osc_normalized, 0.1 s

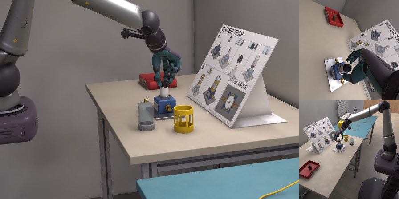R 581 2 112, 0 -2 -100, 71 70 -1, 42, tips 15 18 124, 24 75 125, 6 76 125, -10 41 66, -22 40 59. Base. Camera 137 -1566 494, 23 94 -26, 97 -25 -3

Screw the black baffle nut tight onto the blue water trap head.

[-0.002, -0.003, -0.004, -0.009, 0.000, 0.263, 0.12, 0.000, 0.000, 0.000, 0.000, 0.000, 0.000, 0.000, 0.000, 0.000, 0.000, 0.000, 0.000, 0.000, 0.000, 0.000, 0.000, 0.000, 0.000]
